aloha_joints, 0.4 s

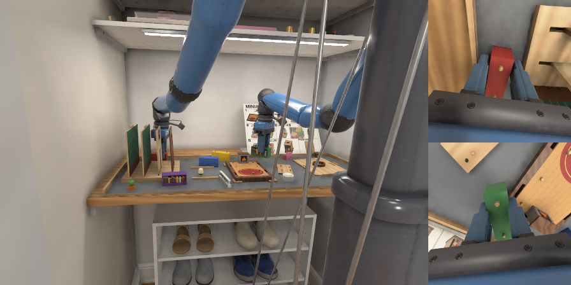R joints -21 22 83 0 -105 -20, 535 -43 86, 0 0 -100, -66 75 0, 29. L joints 18 42 41 0 -83 64, 634 400 42, 0 1 -100, -99 14 0, 36. Torso joints 800. Base. Camera -384 322 328, 96 -15 -22, -15 -99 2
[0.318, 0.738, 0.710, -0.008, -1.443, 1.114, 0.38, -0.364, 0.384, 1.452, -0.005, -1.835, -0.356, 0.31, 0.800, 0.000, 0.000, 0.000]

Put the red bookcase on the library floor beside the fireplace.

[0.318, 0.735, 0.716, -0.008, -1.446, 1.114, 0.29, -0.399, 0.356, 1.503, -0.003, -1.855, -0.054, 0.26, 0.800, 0.000, 0.000, 0.000]
